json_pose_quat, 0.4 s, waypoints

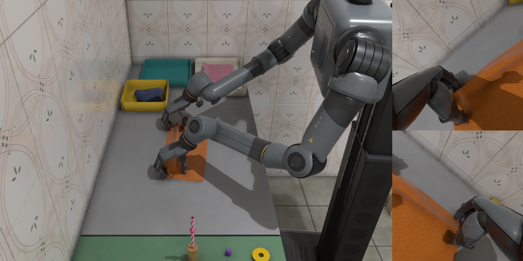R 598 -180 837, -1 0 -100, 100 9 -1, 36, tips 17 20 124, 26 73 125, 6 72 125, -15 73 121. L 574 85 836, 0 0 -100, -100 -9 0, 52, tips 12 -3 123, 26 -72 124, 6 -70 124, -14 -66 121. Base. Camera 379 1099 1734, 8 -81 -58, -99 -10 0
{"right": {"position": [0.598, -0.180, 0.837], "rotation": [0.002, -0.676, -0.737, 0.004], "gripper": 0.036, "thumb": [0.017, 0.020, 0.124], "index": [0.026, 0.073, 0.125], "middle": [0.006, 0.072, 0.125], "ring": [-0.015, 0.073, 0.121]}, "left": {"position": [0.574, 0.085, 0.836], "rotation": [0.002, -0.738, 0.675, 0.001], "gripper": 0.052, "thumb": [0.012, -0.003, 0.123], "index": [0.026, -0.072, 0.124], "middle": [0.006, -0.070, 0.124], "ring": [-0.014, -0.066, 0.121]}, "base": [0.000, 0.000, 0.000]}

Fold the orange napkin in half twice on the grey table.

{"right": {"position": [0.597, -0.180, 0.833], "rotation": [0.006, -0.676, -0.737, 0.007], "gripper": 0.038, "index": [0.026, 0.074, 0.125], "middle": [0.006, 0.075, 0.126]}, "left": {"position": [0.573, 0.085, 0.831], "rotation": [-0.001, -0.738, 0.675, 0.003], "gripper": 0.070, "thumb": [0.011, 0.005, 0.123], "index": [0.027, -0.084, 0.125], "middle": [0.006, -0.080, 0.125], "ring": [-0.015, -0.074, 0.121]}}
